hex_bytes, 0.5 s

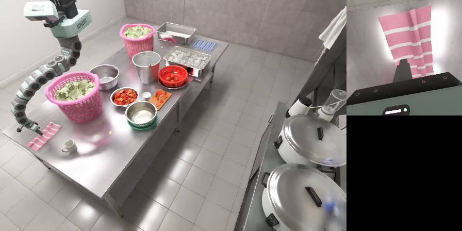R -1191 1398 1034, 8 99 11, -92 3 39, 0. Base. Camera 2255, 0 74 67, 100 0 0

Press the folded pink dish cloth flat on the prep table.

781808ADA77C87D80FFFF800800800
